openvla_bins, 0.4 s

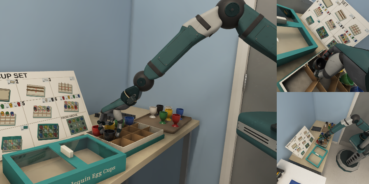R -111 153 833, -9 99 9, -94 -12 33, 33, tips 15 14 124, 15 79 125, 7 43 70. Base. Camera 354, 6 -98 -16

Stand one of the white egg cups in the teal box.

135 104 137 130 131 128 86 128 128 128 128 128 128 128 128 129 128 128 128
